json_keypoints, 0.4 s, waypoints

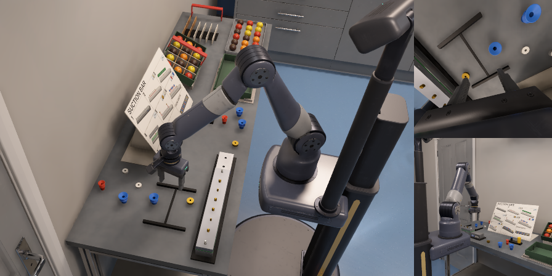R 475 193 95, 0 0 -100, 97 -25 0, 66. Base. Camera 204 1053 1213, 13 -70 -71, -97 -22 5
{"arm": {"points": [475.8, 193.0, 215.0, 433.8, 203.5, 95.1, 517.1, 182.3, 94.9]}, "base": [0.0, 0.0, 0.000]}

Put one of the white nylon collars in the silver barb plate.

{"arm": {"points": [608.5, 166.8, 163.7, 571.4, 187.0, 43.5, 647.1, 146.3, 44.0]}, "base": [0.0, 0.2, 0.000]}
